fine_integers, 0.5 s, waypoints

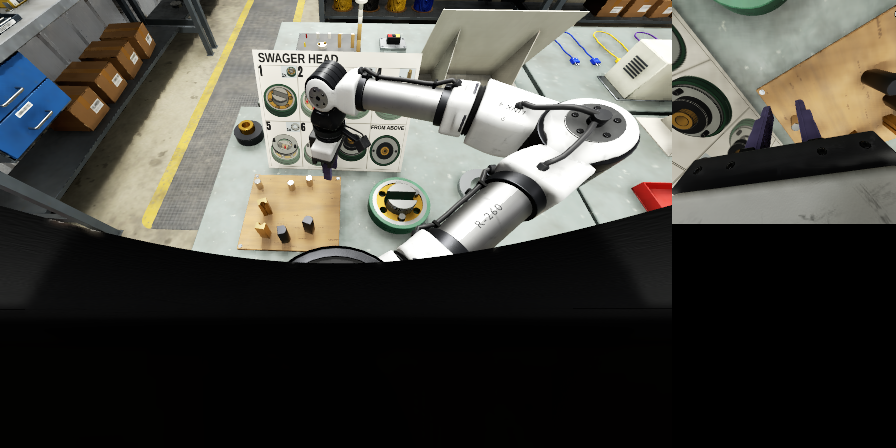R 638 14 82, 0 0 -100, -95 33 0, 32. Base. Head 0 63. Camera 233 0 555, 45 0 -89, 0 -100 0
63845,1418,8231,18224,-25547,29,3198,0,0,0,-9,10995

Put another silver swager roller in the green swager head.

64953,7318,7513,15488,-27352,36,3198,-17,-1,0,-5,10987
